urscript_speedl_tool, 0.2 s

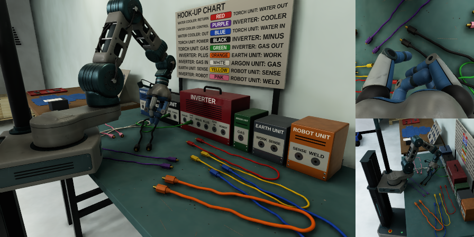R -108 287 959, -20 90 -39, 24 43 87, 26, tips 0 -22 158, -14 0 124, 0 22 157, 24 0 96. Base. Camera 391, -1 28 96, 100 2 0

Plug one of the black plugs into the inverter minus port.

speedl(in_tool([0.006, -0.025, 0.007, 0.21, 0.01, -1.58]), a=5)
rq_move(214)
set_thumb([0.000, 0.000, 0.000])
set_index([0.000, 0.000, 0.000])
set_middle([0.000, 0.000, 0.000])
set_ring([0.000, 0.000, 0.000])
set_base([0.000, 0.000, 0.00])
